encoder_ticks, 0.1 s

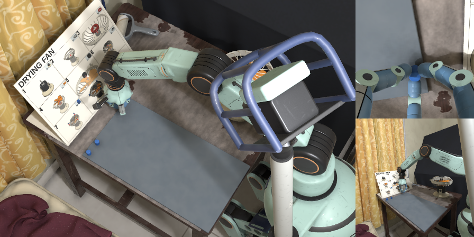R joints -17 44 66 -4 59 52, 581 181 36, 0 0 -100, 83 -55 0, 11, tips 0 -13 146, 12 6 146, -12 7 146. Torso joints 155. Base. Camera -200 739 1664, 32 -35 -88, -76 -65 -2
1856,2549,2804,2004,2714,2642,11,0,-13,146,12,6,146,-12,7,146,155,0,0,2048

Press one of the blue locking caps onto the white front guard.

1858,2506,2811,2006,2750,2637,0,0,-4,142,-1,-1,139,1,0,139,155,0,0,2048
